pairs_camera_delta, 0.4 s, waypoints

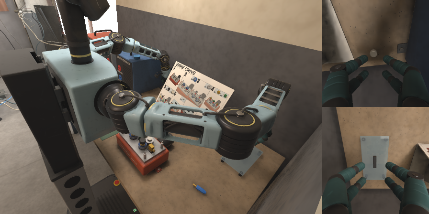R 372 121 687, -6 81 58, -65 -48 60, 40, tips 19 -28 131, 19 28 131, -19 28 131, -19 -28 131. L 54 -164 1211, 16 71 68, -51 -53 68, 29, tips 18 23 131, 19 -23 131, -19 -23 131, -19 23 131. Base. Camera 1456, 6 -81 -58

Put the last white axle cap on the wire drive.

R: thumb thumb_x=+0 thumb_y=+0 thumb_z=+0 index index_x=+0 index_y=+0 index_z=+0 middle middle_x=+0 middle_y=+0 middle_z=+0 ring ring_x=+0 ring_y=+0 ring_z=+0 | L: position x=+18 y=+29 z=+29 rotation rx=-0.1 ry=+1.9 rz=+1.0 grip=+1 thumb thumb_x=+0 thumb_y=+0 thumb_z=+0 index index_x=+0 index_y=+0 index_z=+0 middle middle_x=+0 middle_y=-1 middle_z=+0 ring ring_x=+0 ring_y=+0 ring_z=+0 | base forward=+0 left=+0 turn_left=+0.0
